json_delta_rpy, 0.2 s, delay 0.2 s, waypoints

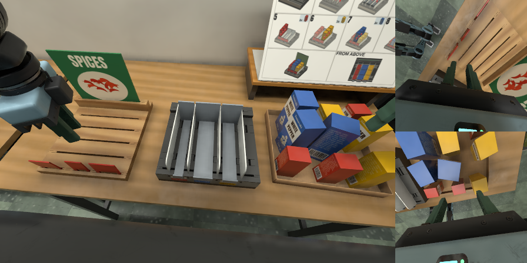R 411 -341 1033, 0 0 -100, -1 -100 0, 70. L 376 280 994, 0 0 -100, 91 41 0, 24. Base. Camera 195 6 1274, 58 5 -81, 8 -100 0

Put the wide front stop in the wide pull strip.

{"right": {"position": {"x": 0.6, "y": 0.0, "z": -0.3}, "rotation": {"roll": -0.1, "pitch": 0.2, "yaw": 0.0}}, "left": {"position": {"x": -9.1, "y": -6.6, "z": -22.0}, "rotation": {"roll": 0.1, "pitch": 0.1, "yaw": -7.9}}, "base": {"forward": -0.5, "left": 0.4, "turn_left": 0.1}}
